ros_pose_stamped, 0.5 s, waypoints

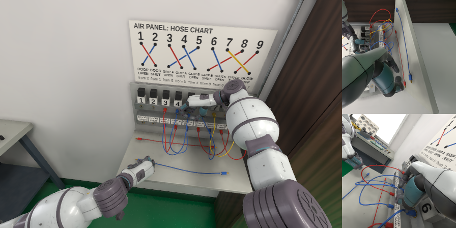R 847 91 209, -2 32 -95, -25 92 31, 0, tips 24 44 134, 27 71 135, 9 55 79. L 591 207 68, 53 65 -55, -80 60 -6, 3, tips 24 -41 133, 26 -75 135, 9 -54 93. Base. Camera 276 -102 708, 70 35 -63, 48 -88 4
right_pose: {position: {x: 0.8472, y: 0.0907, z: 0.2089}, orientation: {x: -0.125, y: 0.979, z: 0.162, w: 0.012}}
right_gripper: {position: 0.0000}
right_thumb: {thumb_x: 0.0242, thumb_y: 0.0441, thumb_z: 0.1337}
right_index: {index_x: 0.0270, index_y: 0.0711, index_z: 0.1354}
right_middle: {middle_x: 0.0088, middle_y: 0.0554, middle_z: 0.0791}
left_pose: {position: {x: 0.5913, y: 0.2067, z: 0.0681}, orientation: {x: -0.403, y: 0.782, z: 0.189, w: 0.437}}
left_gripper: {position: 0.0033}
left_thumb: {thumb_x: 0.0236, thumb_y: -0.0410, thumb_z: 0.1332}
left_index: {index_x: 0.0265, index_y: -0.0755, index_z: 0.1352}
left_middle: {middle_x: 0.0089, middle_y: -0.0538, middle_z: 0.0931}
base: {forward: 0.0000, left: 0.0000, turn_left: 0.000}

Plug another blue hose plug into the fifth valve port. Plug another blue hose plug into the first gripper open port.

right_pose: {position: {x: 0.8535, y: 0.0925, z: 0.2131}, orientation: {x: -0.125, y: 0.979, z: 0.162, w: 0.012}}
right_gripper: {position: 0.0001}
right_thumb: {thumb_x: 0.0245, thumb_y: 0.0484, thumb_z: 0.1322}
right_index: {index_x: 0.0279, index_y: 0.0659, index_z: 0.1325}
right_middle: {middle_x: 0.0088, middle_y: 0.0554, middle_z: 0.0792}
left_pose: {position: {x: 0.5913, y: 0.2065, z: 0.0678}, orientation: {x: -0.402, y: 0.782, z: 0.190, w: 0.436}}
left_gripper: {position: 0.0034}
left_thumb: {thumb_x: 0.0232, thumb_y: -0.0402, thumb_z: 0.1329}
left_index: {index_x: 0.0263, index_y: -0.0764, index_z: 0.1351}
left_middle: {middle_x: 0.0088, middle_y: -0.0539, middle_z: 0.0932}
base: {forward: 0.0002, left: 0.0000, turn_left: 0.000}
